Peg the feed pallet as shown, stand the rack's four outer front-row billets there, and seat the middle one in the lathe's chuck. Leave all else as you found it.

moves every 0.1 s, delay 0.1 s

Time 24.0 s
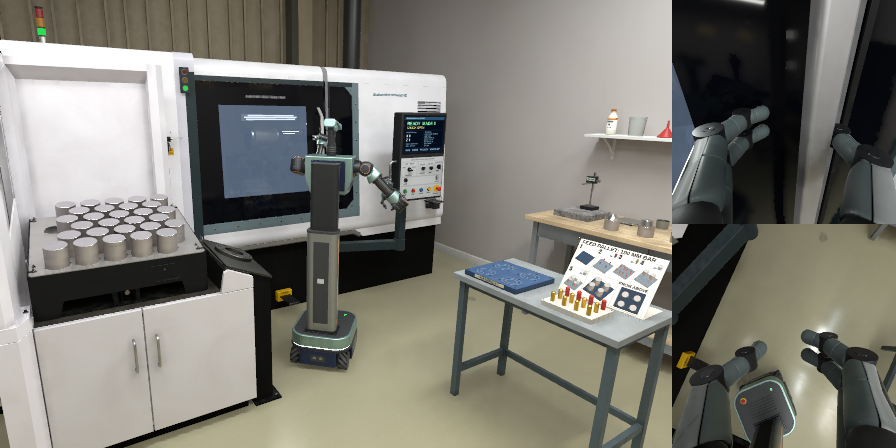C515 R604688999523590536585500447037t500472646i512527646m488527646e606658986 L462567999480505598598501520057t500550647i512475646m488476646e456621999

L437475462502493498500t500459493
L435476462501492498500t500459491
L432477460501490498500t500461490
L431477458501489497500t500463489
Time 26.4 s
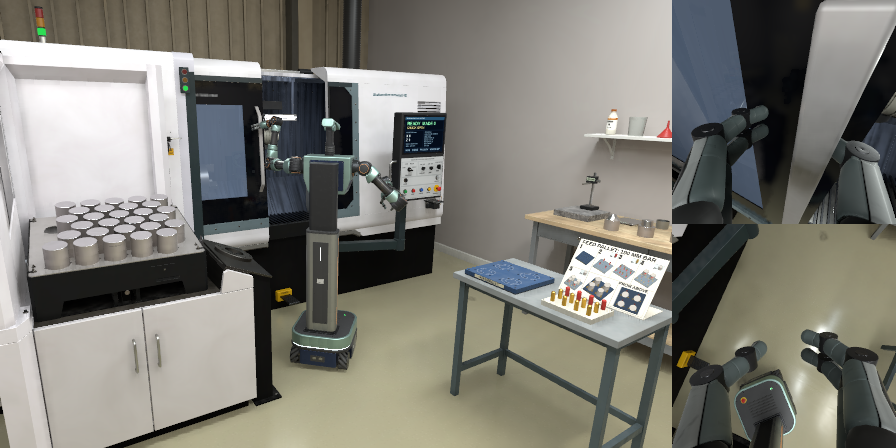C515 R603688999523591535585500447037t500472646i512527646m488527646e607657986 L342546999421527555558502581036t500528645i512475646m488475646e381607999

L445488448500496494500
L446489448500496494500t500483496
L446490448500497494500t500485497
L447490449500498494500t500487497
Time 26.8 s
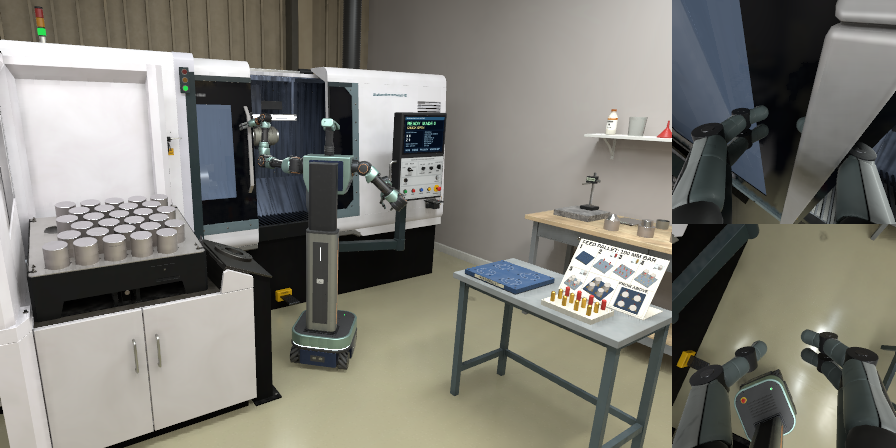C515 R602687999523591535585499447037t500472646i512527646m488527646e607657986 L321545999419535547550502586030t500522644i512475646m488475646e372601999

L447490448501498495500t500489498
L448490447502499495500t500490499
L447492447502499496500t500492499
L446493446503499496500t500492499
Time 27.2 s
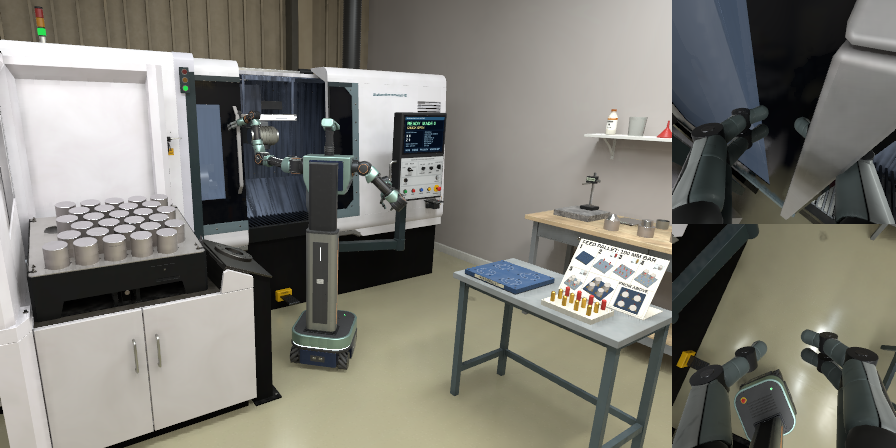C515 R603688999523591535585499447037t500472646i512527646m488527646e607657986 L302545999418541541546503589029t500521644i512475646m488475646e367596999

L446493446t500492499
L447493447504500497500t500492499
L451493450504500498500t500492500
L456493454t500492500
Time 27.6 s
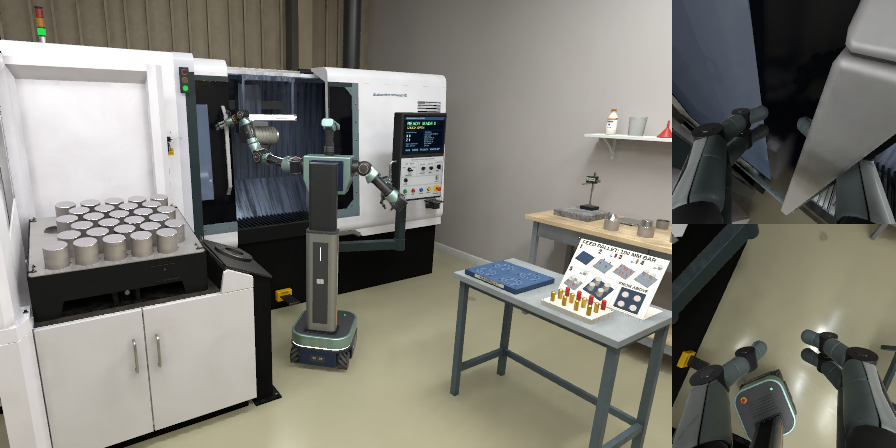C515 R603687999523591535585499447037t500472646i512527646m488527646e607657986 L283545999418543538544503590032t500524645i512475646m488475646e365590999

L464494459
L473494465504502499500t500492499
L483494471504502500500
R504499495 L491493477t500495499
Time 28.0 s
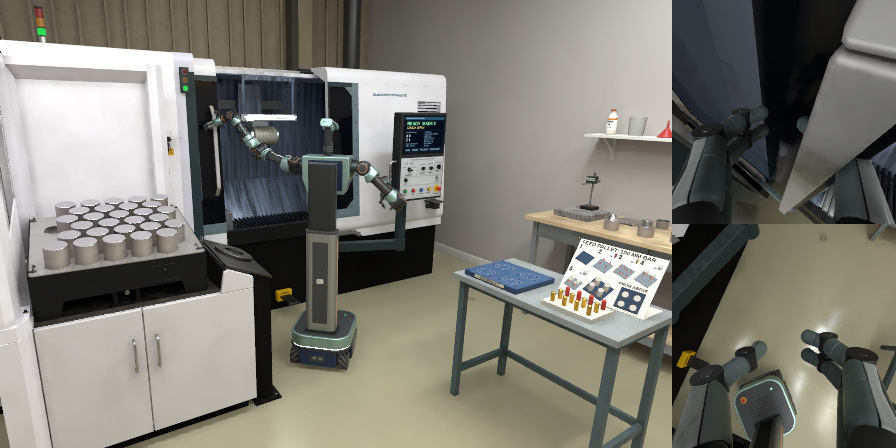C515 R601687999523590536585499447037t500472646i512527646m488527646e607658986 L266545999417542537542502591031t500523646i512475646m488475646e366581999

L500493482502503501500
Lt500497499
Lt500498498
Lt500498498
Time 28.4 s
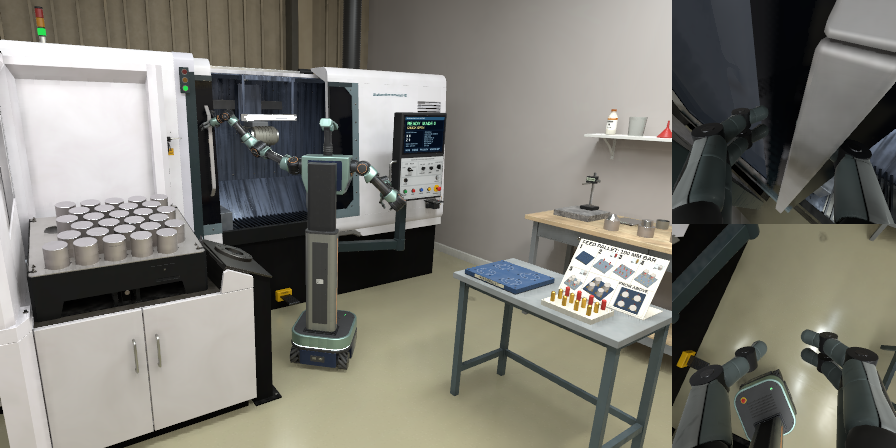C515 R602687999523590536585499447037t500472646i512527646m488527646e607658986 L262545999417542538542500591030t500523646i512475646m488475646e366578999

L505494490t500500498i500498500m500498500
L510492492502503500500t500508499i500490500m500490500
L517490495502504500500t500516499i500484500m500484500
L524487494502504500500t500516499
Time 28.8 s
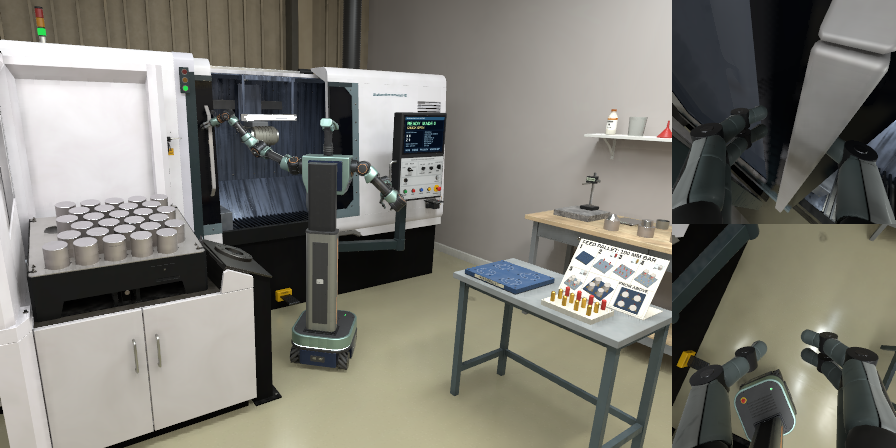C515 R602687999523590536585499447037t500472646i512527646m488527646e606658986 L263544999418541539543500590039t500529645i512472647m488472647e366578999

L526486493501504500500t500512499i500492500
L526486491t500504500
L528485488t500500501m500499500
L537481480t500498501
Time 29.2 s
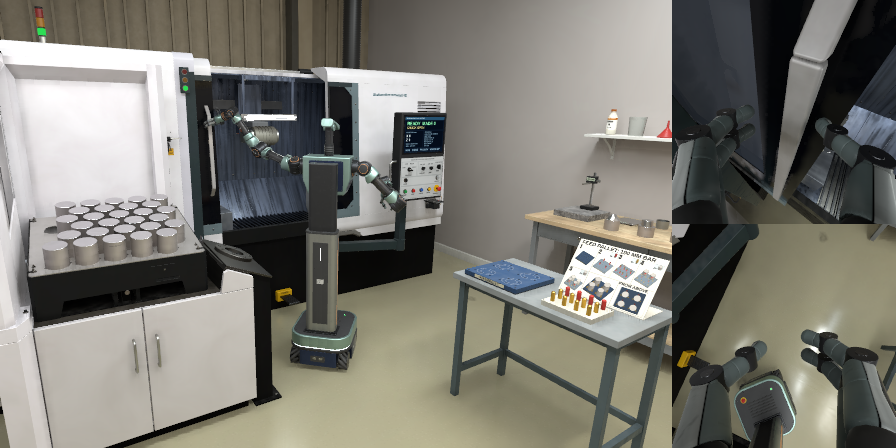C515 R603687999523590536585500447037t500472646i512527646m488527646e606659987 L273539999419540543547499588068t500544644i512460647m488459646e366580999

L547477476
L558478489501501505500
L565481508502501511500
L564487526501502515500
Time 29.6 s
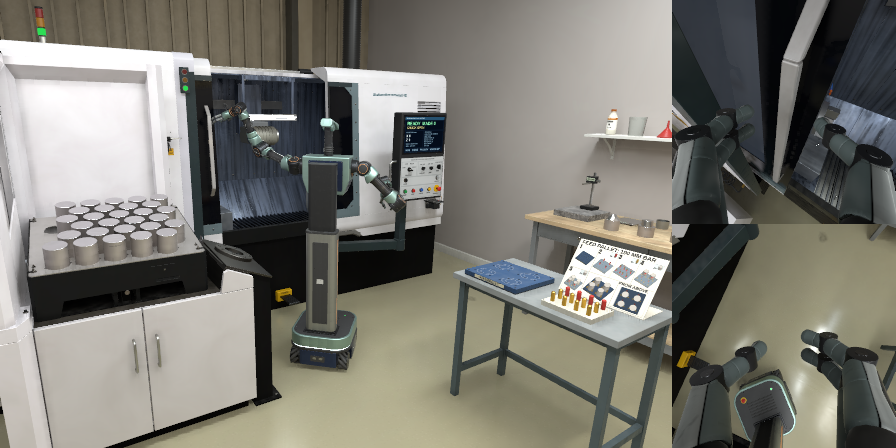C515 R602687999523590536585500447037t500472646i512527646m488527646e606659987 L291531999419538544547499588066t500543645i512459647m488459647e368581999

L562492535501503516500
L561498536500505516500
L564502534499507516500
L564506532498509515500
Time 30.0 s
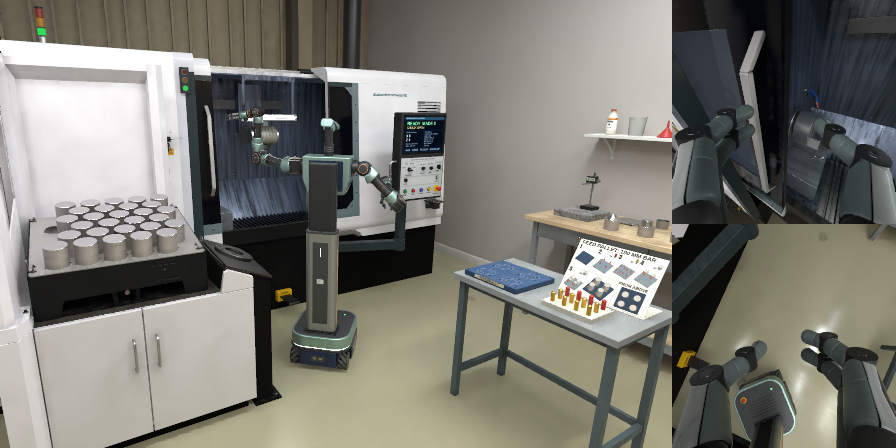C515 R603687999523590536585500447037t500472646i512527646m488527646e606659987 L317527999414519547549509587066t500542645i512459647m488459647e364595999

L565511533497510515500
L562517533496512514500
L561523535496513513500e485502467
L557525533495514512500e487497469
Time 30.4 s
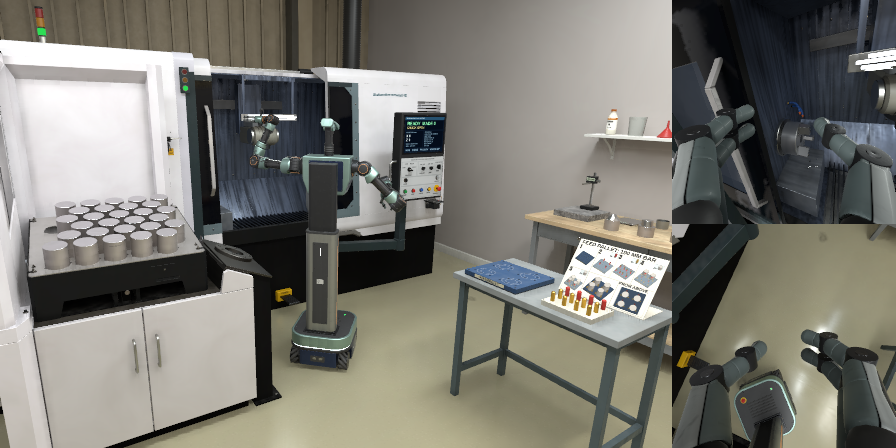C515 R603687999523590536585500447037t500472646i512527646m488527646e606659987 L343531999418502557556524579066t500542645i512459647m488459647e360602999

L558528532495516511500e494500485
L556530530495517510500e495497486
L556533530495518509500e495492485
L555534529494519507500e497497492
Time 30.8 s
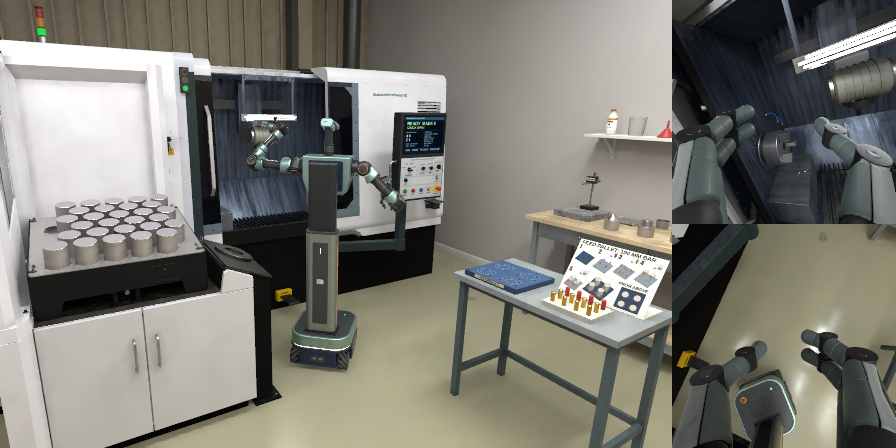C515 R603687999523590536585500447037t500472646i512527646m488527646e606659987 L366543999431494572565539566066t500542645i512459647m488459647e356601999

L554534527494520506500e505517514
L552536526495520505500e505520515
L551539526495520504500e504517509
L550542524495520502500e502514502
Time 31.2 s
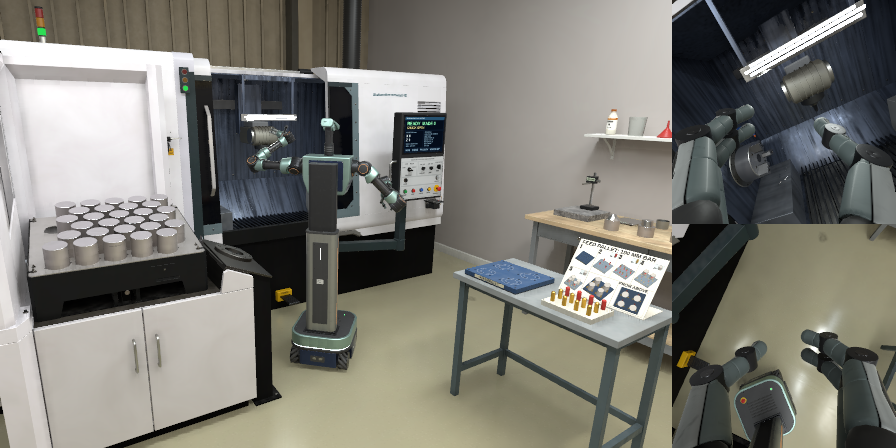C515 R603687999523590536585500447037t500472646i512527646m488527646e606659987 L389557999452494588575550544066t500542645i512459647m488459647e357605999

L549543522495521500500e505523507
L549545521495521499500e508535511
L548547521495521499500e513546513
L547549520495521497500
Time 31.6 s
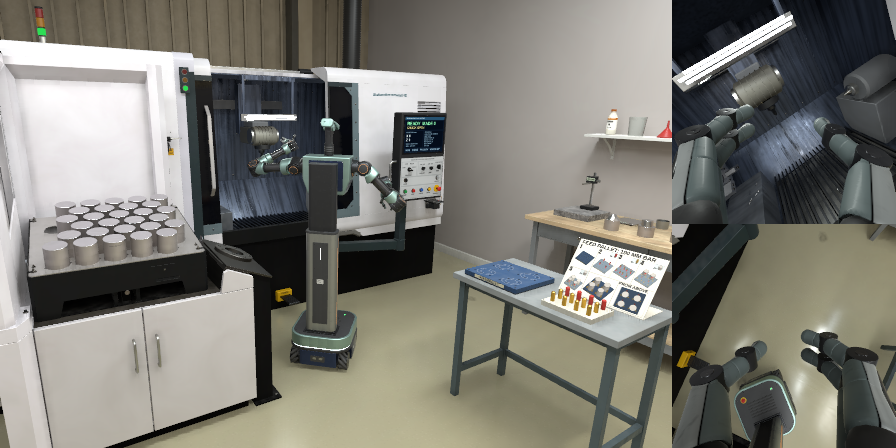C515 R603687999523590536585500447037t500472646i512527646m488527646e606659987 L409576999479500598583553518066t500542645i512459647m488459647e359614999

L547553517495521495500
L545554514495521493500
L544555511495521492500
L542556508496520490500
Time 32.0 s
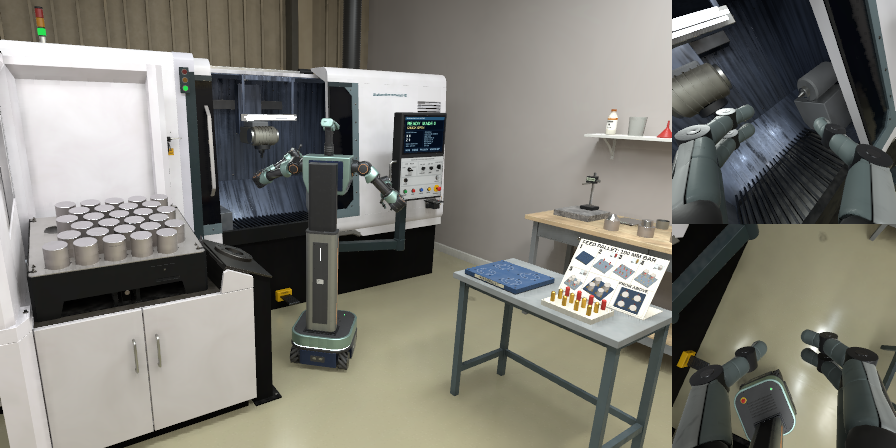C515 R603687999523590536585500447037t500472646i512527646m488527646e606659987 L429597999507507599587548490066t500542645i512459647m488459647e367636999

L541556506496519489500
L540559502495519487500
L538559498495519486500
L531554493495518486500
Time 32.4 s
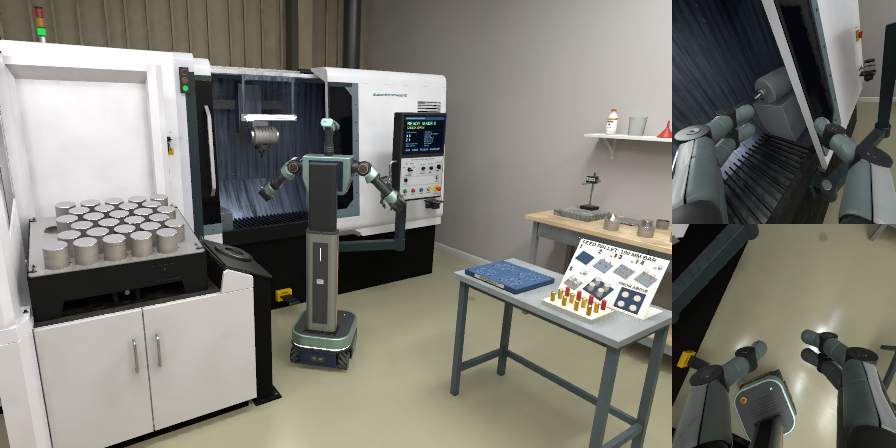C515 R603687999523590536585500447037t500472646i512527646m488527646e606659987 L447621999535509593587534464066t500542645i512459647m488459647e380658999

L523547490496517488500
L519543489496517488500
L514536488497515489500
L512531487497514490500
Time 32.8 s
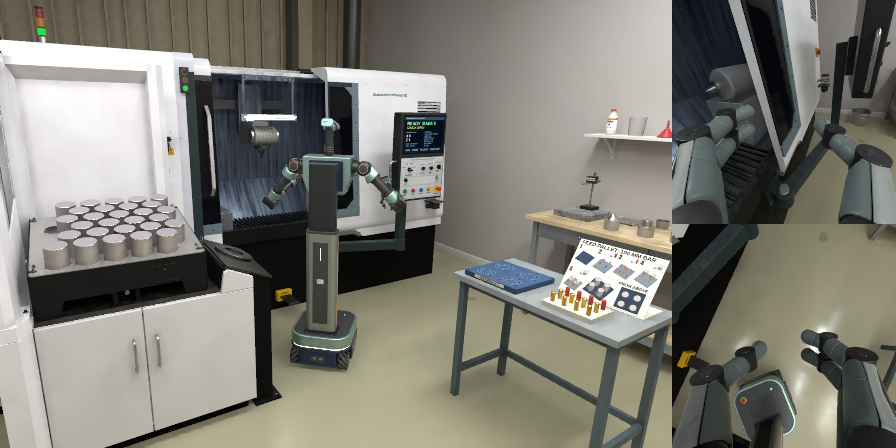C515 R603687999523590536585500447037t500472646i512527646m488527646e606659987 L459642999558506581580515442066t500542645i512459647m488459647e387668999

L510527487497513492500
L509522489498511493500
L507517490499508495500
L504509494499505497500
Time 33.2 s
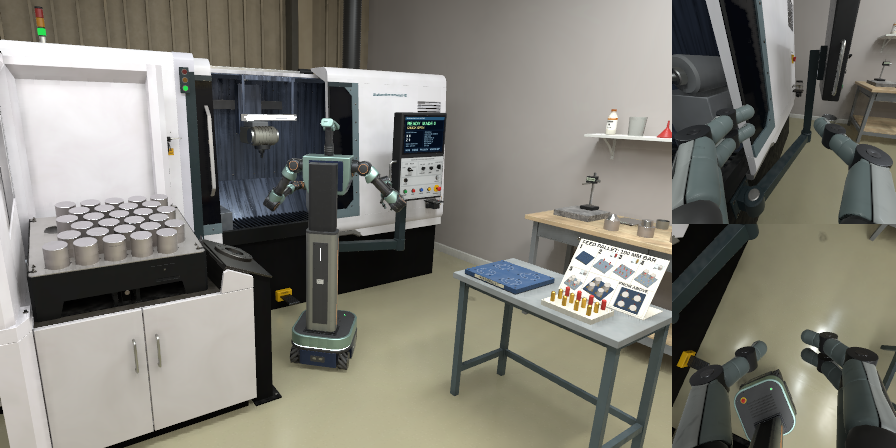C515 R603687999523590536585500447037t500472646i512527646m488527646e606659987 L464653999571501570570503429066t500542645i512459647m488459647e390670999

L501502497
hold
hold
hold
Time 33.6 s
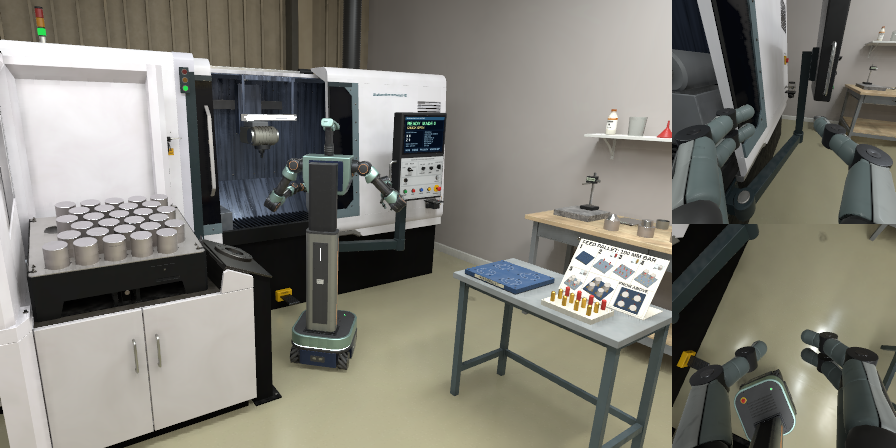C515 R603687999523590536585500447037t500472646i512527646m488527646e606659987 L465656999574500567567501426066t500542645i512459647m488459647e391671999

hold
L501498498
hold
hold
L500499499
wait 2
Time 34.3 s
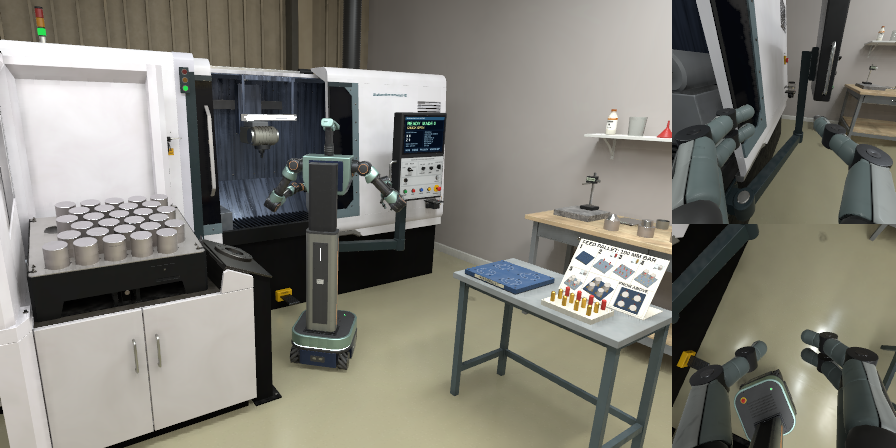C515 R603687999523590536585500447037t500472646i512527646m488527646e606659987 L465655999574500567567501426066t500542645i512459647m488459647e391671999

B500499499
B498496498
B496491496
B493486493
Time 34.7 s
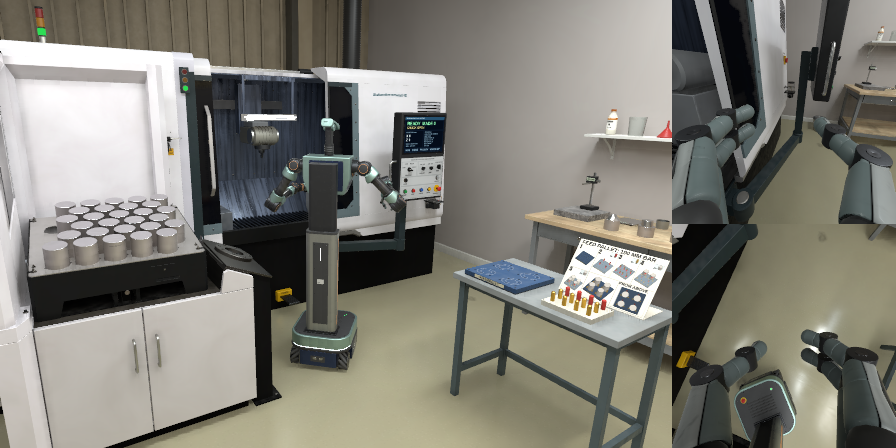C515 R604687999523590536584499446037t500472646i512527646m488527646e606659986 L466656999574500567567501426066t500542645i512459647m488459647e392671999

B491480490
B489476488
B487471486
B484466484
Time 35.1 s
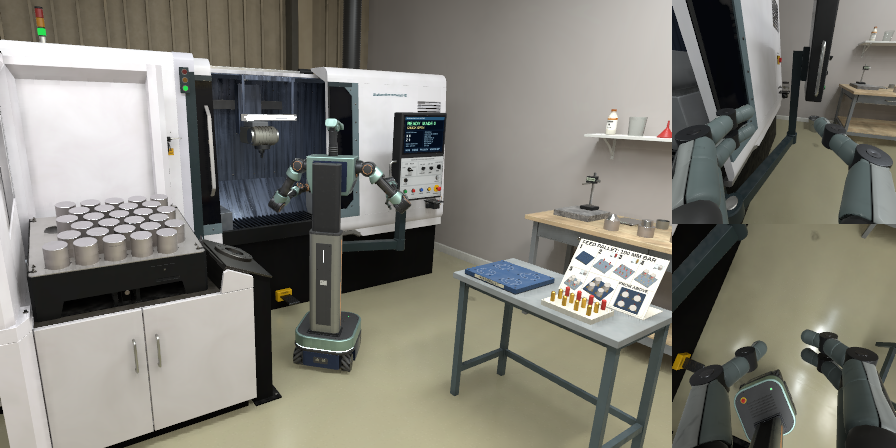C515 R614687999524590535583500444037t500472646i512527646m488527646e613659978 L478655999576500565565501424066t500542645i512459647m488459647e399671999

B482462482
B480459480
B478454477
B476450475
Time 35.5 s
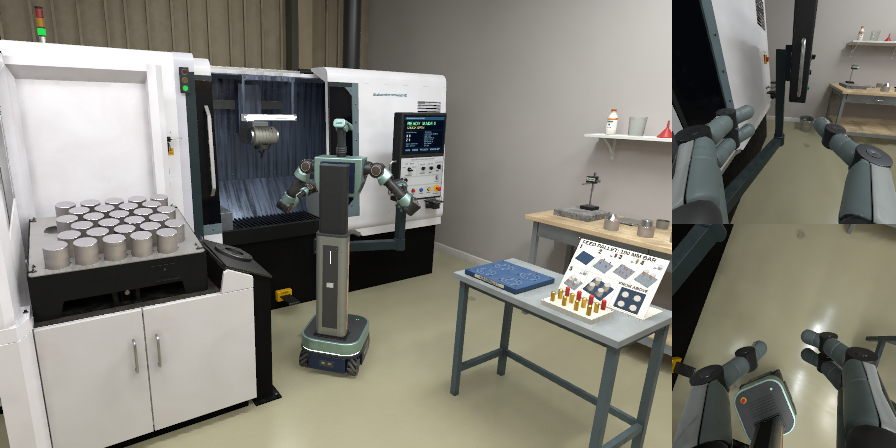C515 R632687999526590534580500440037t500472646i512527646m488527646e625659962 L500656999580500560560501420066t500542645i512459647m488459647e414671999

B475447474
B473444472
B472441471
B470439470
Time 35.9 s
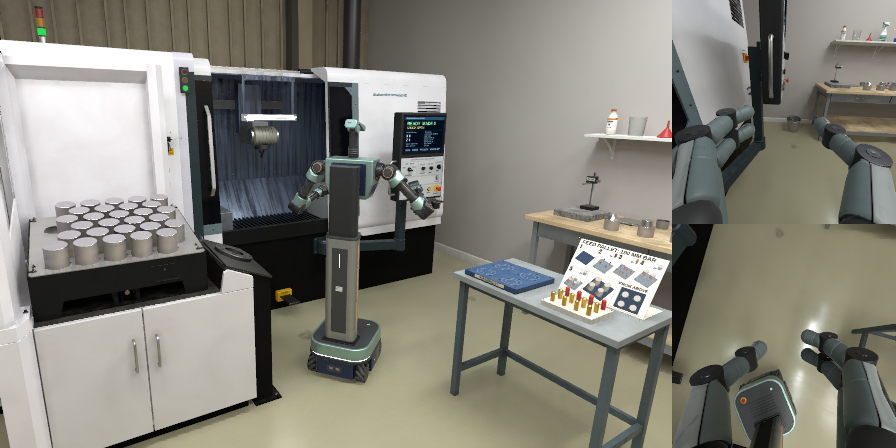C515 R656687999529590532575500434037t500472646i512527646m488527646e642659937 L530656999584500554554501416066t500542645i512459647m488459647e435671999

B469436468
B468434467
B466431466
B465430466
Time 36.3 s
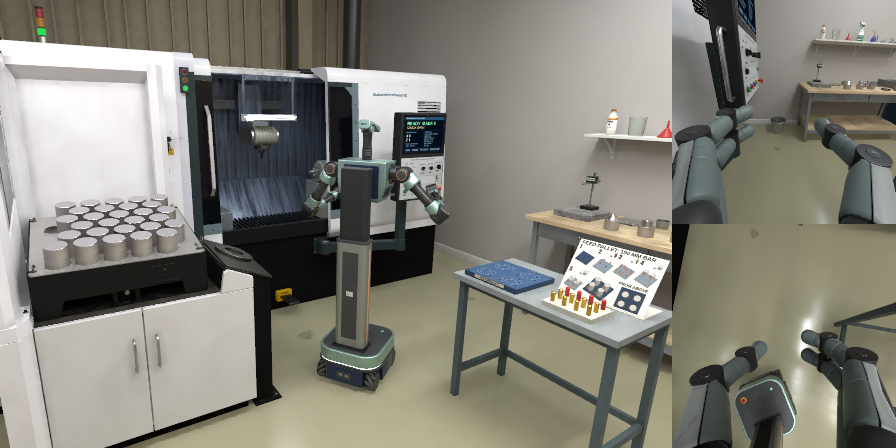C515 R681687993531590529569499427037t500472646i512527646m488527646e659659906 L563656999589500546546501411066t500542645i512459647m488459647e460671994

B465430465
B466429465
B466430465
B465429465
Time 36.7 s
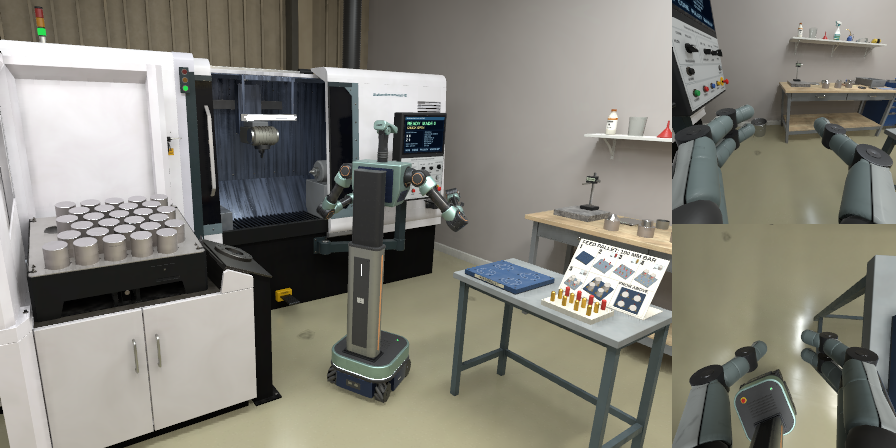C515 R707687953534590526561500421037t500472646i512527646m488527646e675659869 L597655999593500537537501407066t500542645i512459647m488459647e486671977

B465430465
B465429465
B466430465
B467433467
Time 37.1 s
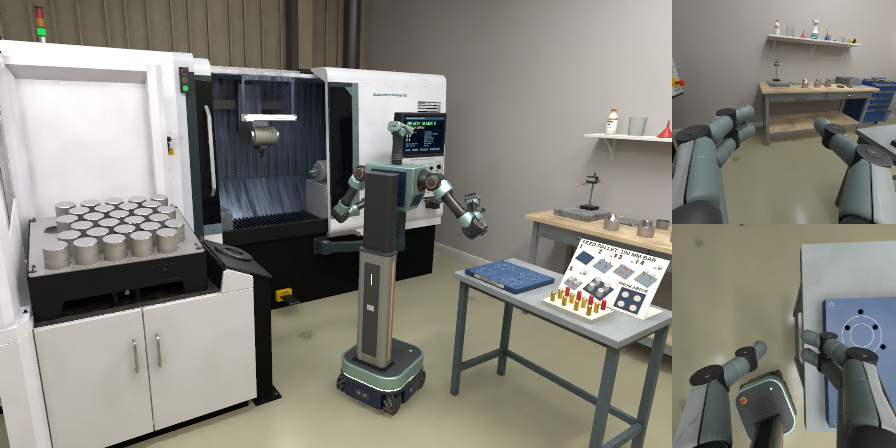C515 R727687911536590522553500415037t500472646i512527646m488527646e687659830 L628655999596500528528501404066t500542645i512459647m488459647e510671957

B467433467
B469437469
B470438469
B472442471
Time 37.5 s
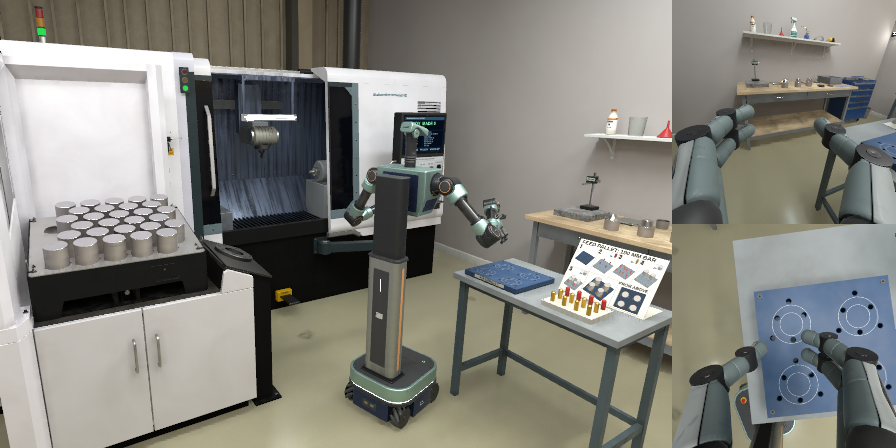C515 R742687871538590519545500411037t500472646i512527646m488527646e695659793 L654655990598500519519501402066t500542645i512459647m488459647e530671936

B473443471
B475448474
B477451476
B478453477
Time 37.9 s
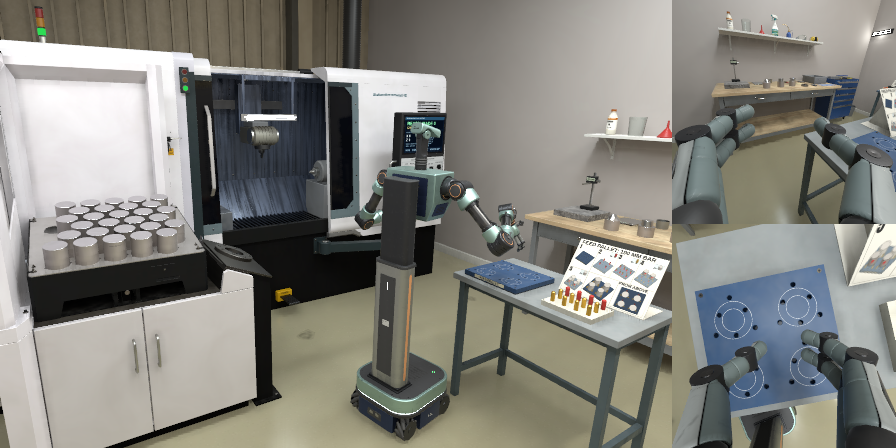C515 R752687835540590516537500407037t500472646i512527646m488527646e699659762 L674655961599500511511501401066t500542645i512459647m488459647e546671917

B480458479
B482462481
B484467484
B487471486
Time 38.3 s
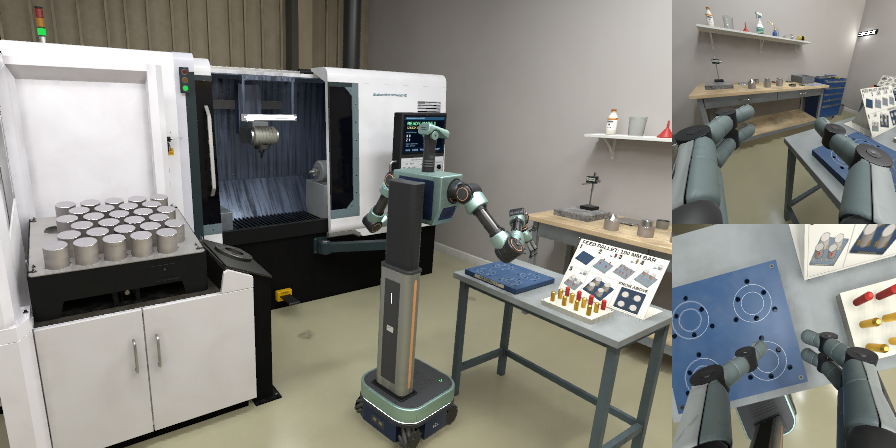C515 R757687809540590514532500405037t500472646i512527646m488527646e700659737 L686655939600500505505501400066t500542645i512459647m488459647e557671901

B489476488
B491481491
B493486493
B496491496
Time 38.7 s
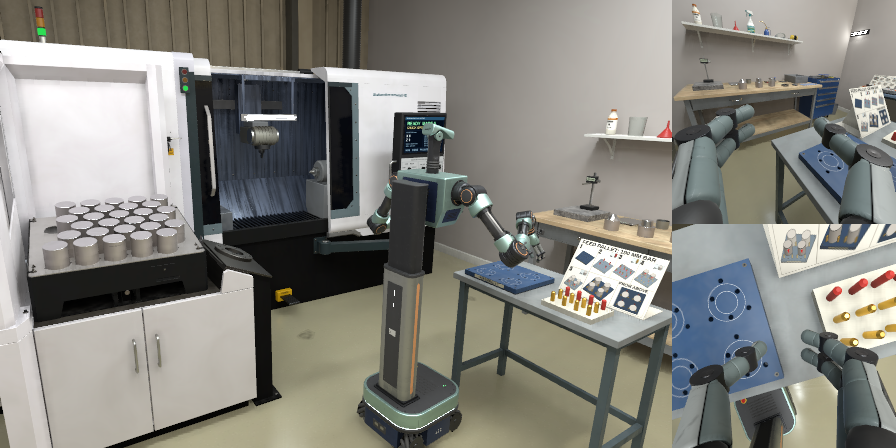C515 R760687795541590512529500404037t500472646i512527646m488527646e700659723 L693655927600500502502501400066t500542645i512459647m488459647e563671892

hold
hold
hold
R508502493500502500500
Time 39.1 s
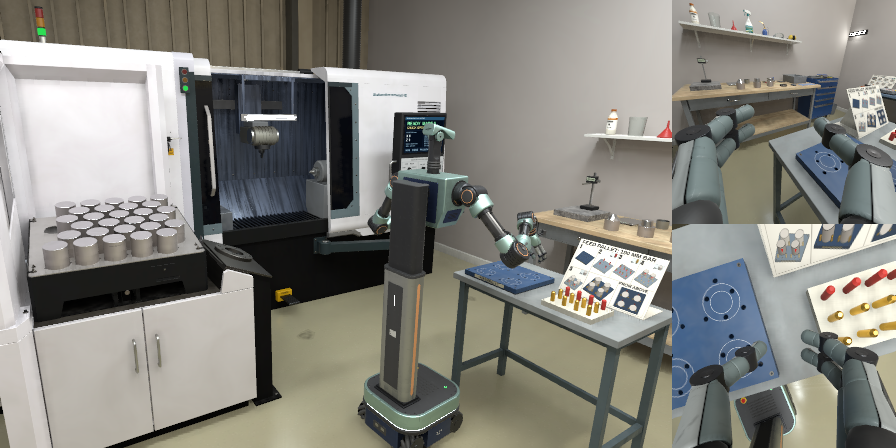C515 R760687793541590512529500404037t500472646i512527646m488527646e700659720 L694655925600500502502501400066t500542645i512459647m488459647e564671890

R520506481500504500500
R535512468500507499500
R544515462500509499500
R548518460500510499500
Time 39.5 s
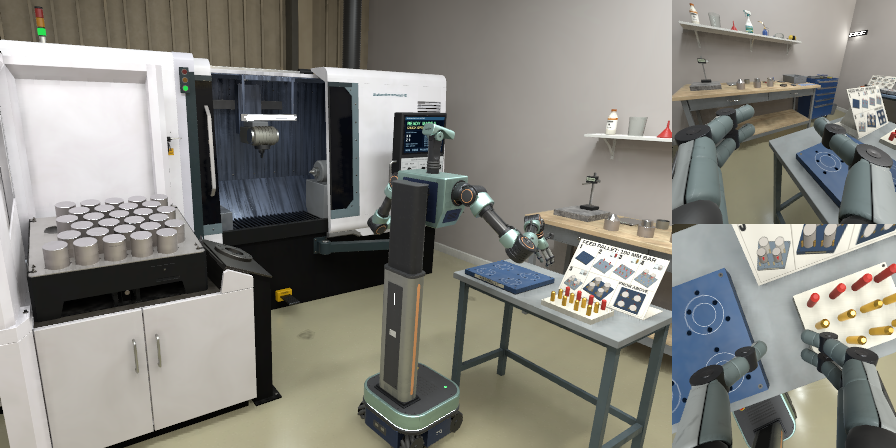C515 R770691784542590509522499402037t500472646i512527646m488527646e704651714 L693655925600500501501501400066t500542645i512459647m488459647e564671890

R549518460501511499500
R549518459500511499500
R550517456500511499500
R548517457500510499500
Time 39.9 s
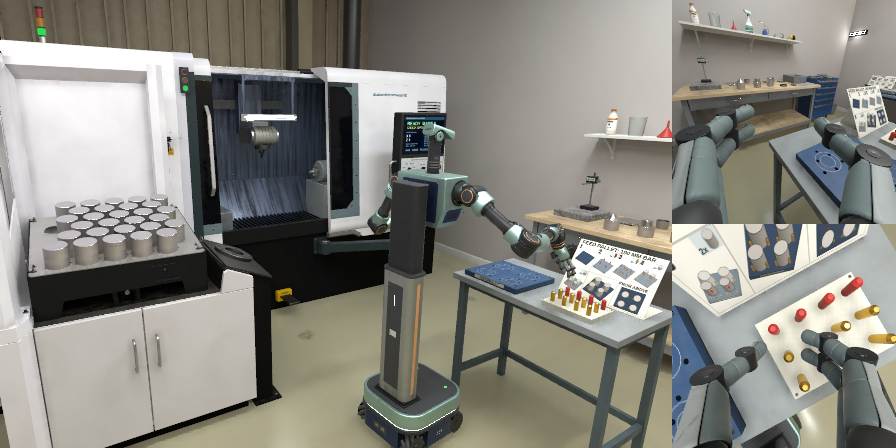C515 R791698767543590502507500400037t500472646i512527646m488527646e707644712 L693655925600500502502501400066t500542645i512459647m488459647e564671890

R547517459500510498500
R537521469500508499500
R525526480499505499500
R511529491
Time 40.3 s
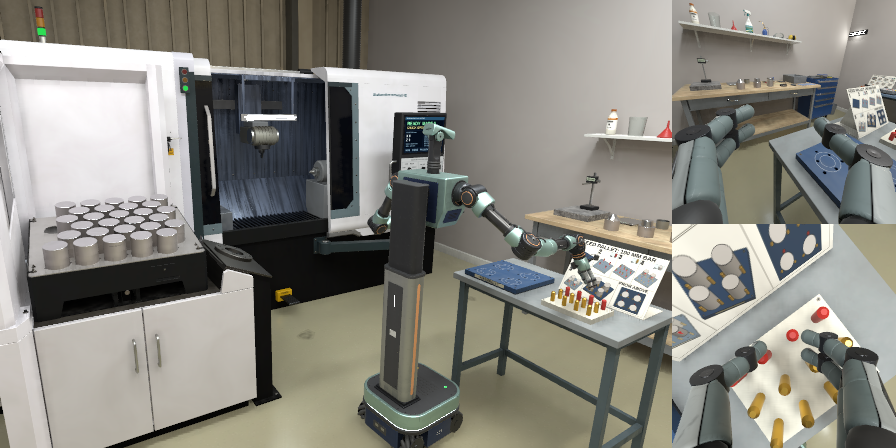C515 R808707752543590498494500400037t500472646i512527646m488527646e711648719 L694655925600500502502501400066t500542645i512459647m488459647e564671890

R504530497
R499526500
R498520501
R498511501
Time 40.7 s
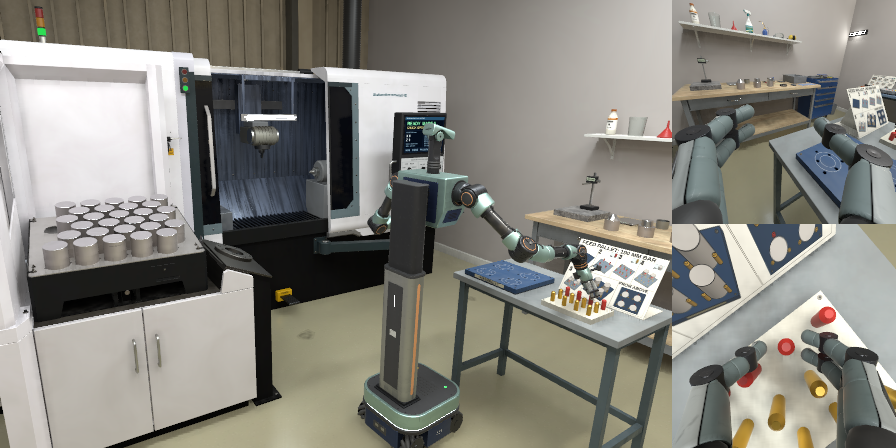C515 R810718751544590496493499400037t500472646i512527646m488527646e711654726 L693655925600500502502501400066t500542645i512459647m488459647e564671890

hold
hold
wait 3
R499498499
hold
